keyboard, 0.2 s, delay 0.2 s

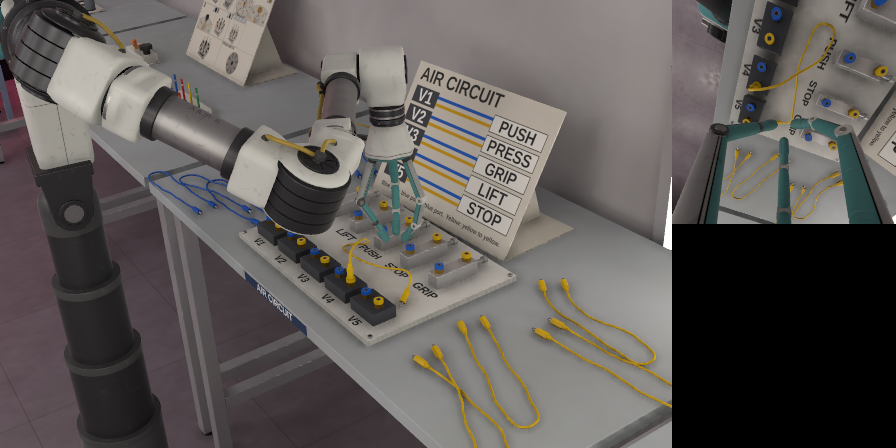R 49 780 1383, 2 99 -10, 92 2 39, 24, tips 0 -18 199, 16 9 200, -16 9 199. Base. Camera 902, -3 48 88, 100 7 0

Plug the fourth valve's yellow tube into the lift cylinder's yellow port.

> d4 f1 s8 k1 e8 x1
